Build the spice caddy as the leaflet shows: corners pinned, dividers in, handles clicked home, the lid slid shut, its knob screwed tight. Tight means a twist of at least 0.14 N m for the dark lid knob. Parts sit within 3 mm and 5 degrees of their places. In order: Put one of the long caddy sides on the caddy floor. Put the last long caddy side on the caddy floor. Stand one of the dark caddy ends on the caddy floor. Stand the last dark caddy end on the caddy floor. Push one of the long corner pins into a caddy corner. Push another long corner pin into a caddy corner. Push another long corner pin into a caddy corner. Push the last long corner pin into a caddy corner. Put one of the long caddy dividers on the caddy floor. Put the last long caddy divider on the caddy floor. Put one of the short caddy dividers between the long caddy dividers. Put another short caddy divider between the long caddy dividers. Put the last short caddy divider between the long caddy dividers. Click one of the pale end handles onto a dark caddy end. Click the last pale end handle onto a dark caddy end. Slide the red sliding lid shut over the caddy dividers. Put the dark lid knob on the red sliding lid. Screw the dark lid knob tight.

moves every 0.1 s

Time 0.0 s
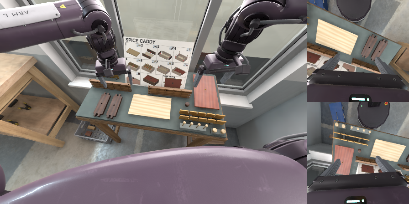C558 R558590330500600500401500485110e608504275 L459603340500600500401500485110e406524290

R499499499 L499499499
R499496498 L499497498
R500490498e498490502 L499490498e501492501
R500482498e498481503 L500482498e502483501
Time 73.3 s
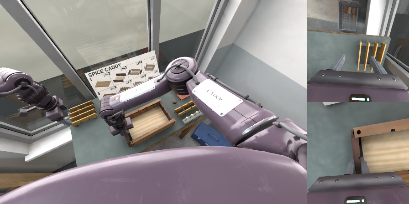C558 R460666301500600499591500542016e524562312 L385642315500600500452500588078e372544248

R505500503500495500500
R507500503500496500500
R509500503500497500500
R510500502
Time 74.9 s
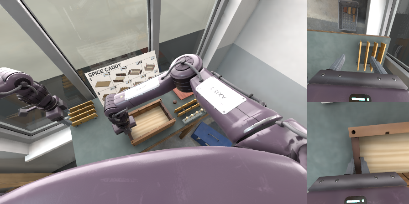C558 R463666303500600499588500547016e527561314 L385642315500600500452500588078e372544248

hold
hold
hold
hold
R501499499500500500516
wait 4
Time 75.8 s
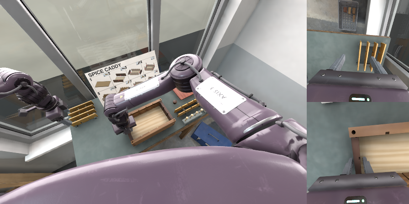C558 R463666303500600499588500547032e527561314 L385642315500600500452500588078e372544248

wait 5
R502500499
hold
hold
R502498500
R503490500
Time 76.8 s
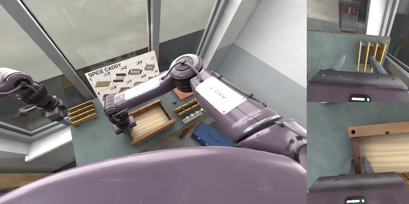C558 R463666303500600499588500547032e527561314 L385642315500600500452500588078e372544248

R503481499
R503470499
R503461499
R509458498501500500500
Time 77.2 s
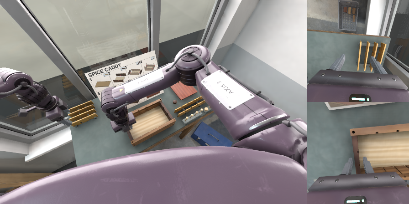C558 R464654303500600499588500547032e530554316 L385642315500600500452500588078e372544248

R518462496502500501540
R533473493504500502540
R547485491506500503540
R555493490507500504540e543485506
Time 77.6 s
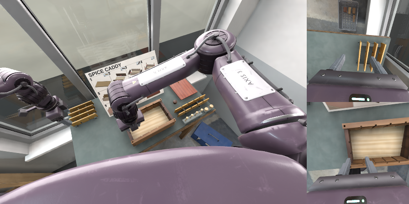C558 R478641300497600506588500547052e545546320 L385642315500600500452500588078e372544248

R557499489507500504529e543487503
R553506489507500503500e538497501
R545514490506500503500e532505500
R530525493504500502500
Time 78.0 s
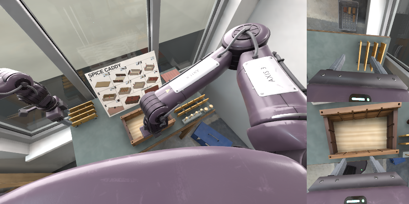C558 R500644296491598517588500547080e562544321 L385642315500600500452500588078e371544248

R516533496
R507535499501500500500
R503534500
R502533499
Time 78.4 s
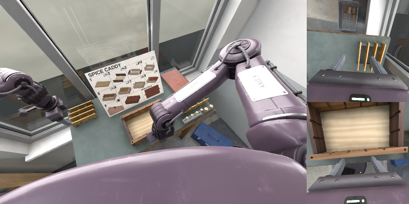C558 R504659295490598518588500547081e564554320 L385642315500600499452500588078e371544248

R501531499
R499524501
R498515504
R497506506
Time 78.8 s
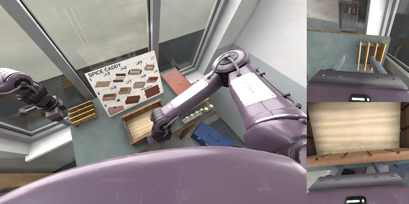C558 R504670296490598518588500547081e563561319 L385642315500600500452500588078e371544248

R498501505
R501500499e498497501
R504498494
R505490493
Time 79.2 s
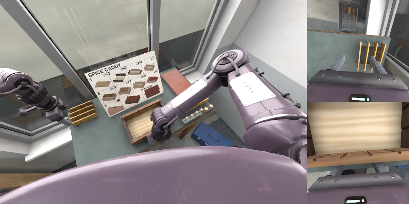C558 R503671296490598518588500547081e562561319 L385642315500600500452500588078e371544248

R503480496
R501470498
R501462499
R503460500
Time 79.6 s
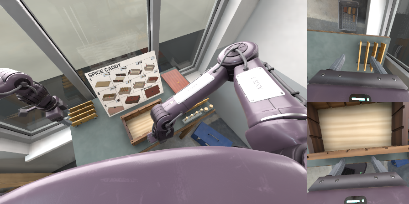C558 R504658295490598519588500547081e565553320 L385642315500600500452500588078e371544248

R507463502499499499460
R519473509498496499460
R531484516498494498460
R542492521497491498500e557482480
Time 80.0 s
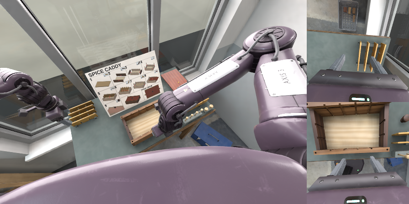C558 R512646299491598516586500552068e578543317 L385642315500600499452500588078e372544248

R549495525497489498460e565487470
R552496526497489498471e566499462
R552497526496489497500e556505460
R552498526496488497500e544507461
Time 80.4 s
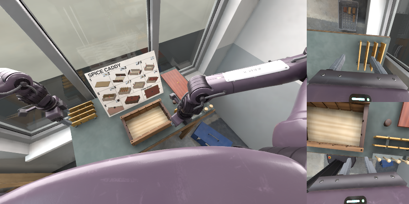C558 R534644311492599509576500565038e605541301 L385641315500600500452500588078e371544248

R553497527497488496500e535504464
R553497527498488496500
R552497527498488496500
R551497526497489496500
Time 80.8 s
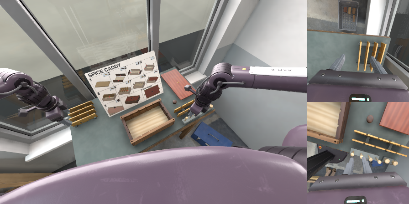C558 R557643323496600503562500578025e618543287 L385642315500600499452500588078e371544248

R547498524498490497500
R536506519499492497500
R525513512499495497500
R513515506499497498500
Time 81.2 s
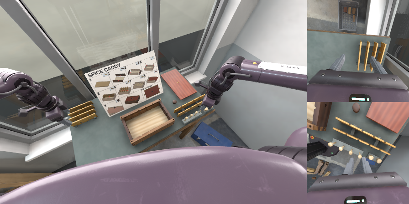C558 R572645331499600500553500585025e619544284 L385642315500600500452500588078e371544248

R504514502
R500508499
hold
hold
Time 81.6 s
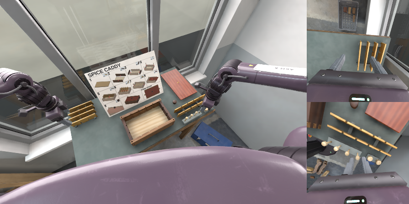C558 R575650332501600499552500586025e619544285 L385642315500600499452500588078e371544248

hold
hold
hold
hold
R499500499
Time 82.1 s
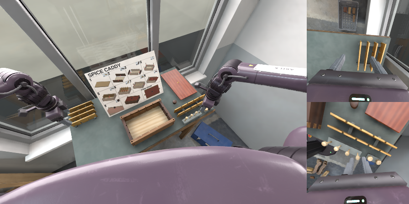C558 R575650332501600500552500586025e619544285 L385642315500600499452500588078e371544248

hold
hold
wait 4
R501505499e500507502
R501511499
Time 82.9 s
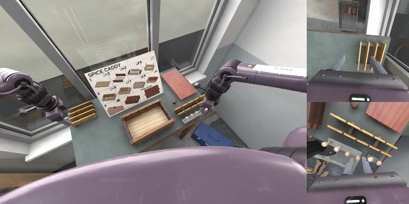C558 R574651333501600500552500586025e619546285 L385642315500600500452500588078e371544248

R501512498
R500508499
R500504498500500501500
R500501499
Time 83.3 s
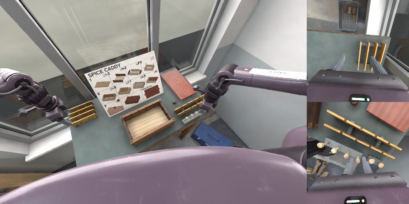C558 R574655332500600499552500586025e618547286 L385642315500600499452500588078e371544248

hold
R500499499501500500475
hold
R501499499500500500500
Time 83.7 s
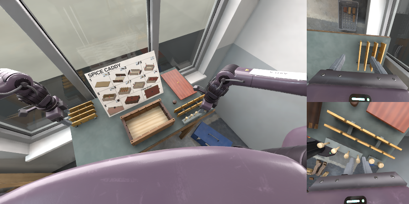C558 R574655332500600500552500586025e618548286 L385642315500600500452500588078e371544248

hold
R500500499
hold
hold
hold
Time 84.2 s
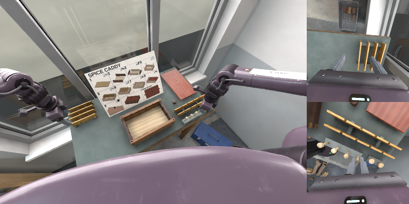C558 R574655332500600500552500586013e618548286 L385642315500600500452500588078e371544248

R500490499
R500479499
R500468499
R500460498
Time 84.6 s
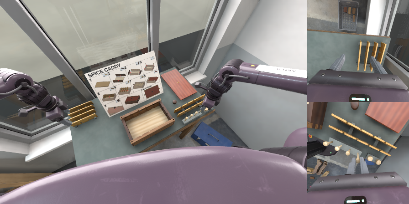C558 R574647332500600500552500586013e620546283 L385642315500600499452500588078e371544248

R498456498
R495455497
R486457494
R476460489e494481508
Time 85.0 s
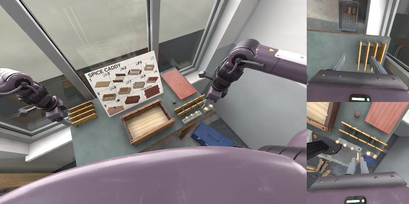C558 R572629332500600500552500586013e621542280 L385642315500600500452500588078e371544248

R464469484e486473517
R454479481e480472524
R448490478e475475529
R446499477e468475532
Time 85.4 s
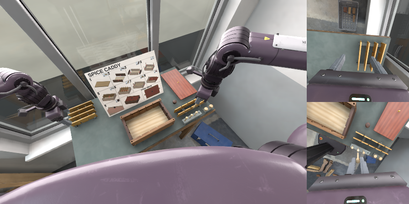C558 R552617324500600500552500586013e614530289 L385642315500600500452500588078e371544248

R452510479e466482532
R460521482500499501500
R474530488
R487533494
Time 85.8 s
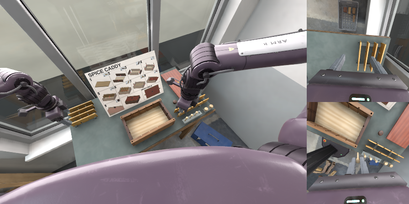C558 R535623317501600500551500586013e601527302 L385642315500600500452500588078e371544248

R496528497e493519511
R501519498
R501509499
hold
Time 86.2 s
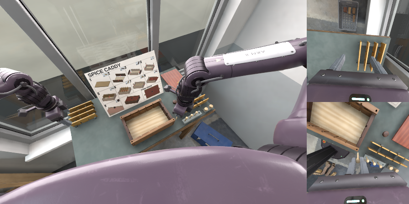C558 R533634316500600500551500586013e599533305 L385642315500600500452500588078e371544248

R501500499
hold
hold
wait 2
R502500499
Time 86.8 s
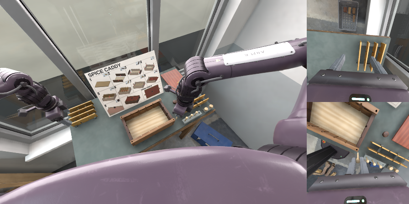C558 R533634316500600500551500586013e599533305 L385642315500600500452500588078e371544248

hold
hold
hold
R501499499
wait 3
R495500500
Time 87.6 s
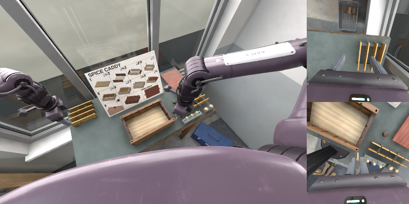C558 R533634316500600500551500586013e599533305 L385642315500600500452500588078e371544248

R490501501
R492503501
R497504500
R501505499
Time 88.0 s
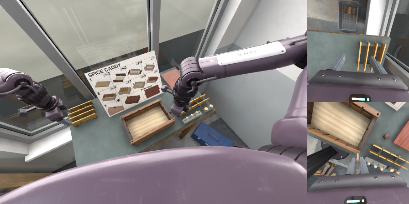C558 R530636316500600500551500586013e596533307 L385642315500600499452500588078e371544248

R502505499
R502505499
R501503499
hold
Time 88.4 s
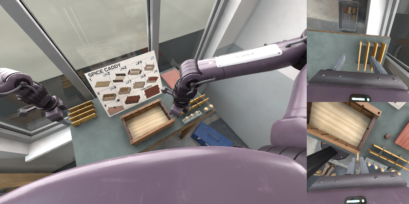C558 R530638316500600500551500586013e595535308 L385642315500600500452500588078e371544248

hold
R501500499
hold
R501501499
R501507499
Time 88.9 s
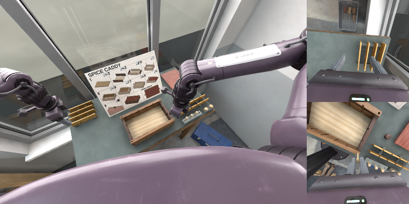C558 R530639316500600500551500586013e595535308 L385642315500600500452500588078e371544248

R501514499
R501518499
R501519499
R501520499
